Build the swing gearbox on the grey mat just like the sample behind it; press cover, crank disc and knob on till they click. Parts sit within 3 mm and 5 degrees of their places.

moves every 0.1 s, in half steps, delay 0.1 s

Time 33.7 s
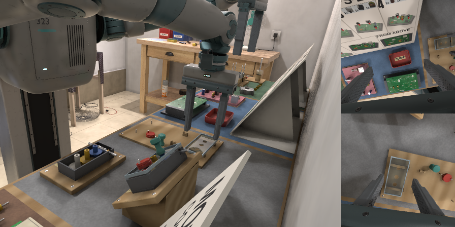C522 R526574394499600500413499549070e461491340 L560525445500600500443500418128e542487523

hold
hold
hold
R497516501
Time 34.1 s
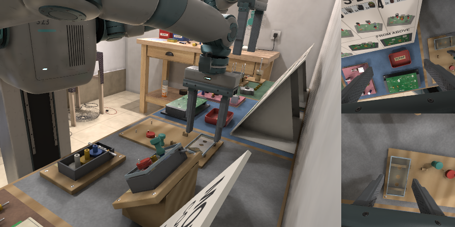C522 R527575394500600500415500552070e462491341 L560525445500600500442500418128e542487522

R497532501498500499500
R497540501
R498532499
R498518499
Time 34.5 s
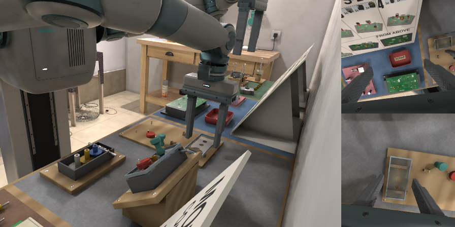C522 R527580394500600500415500552070e462494341 L560525445500600500443500418128e542487523

hold
hold
R498498499500500500471
hold
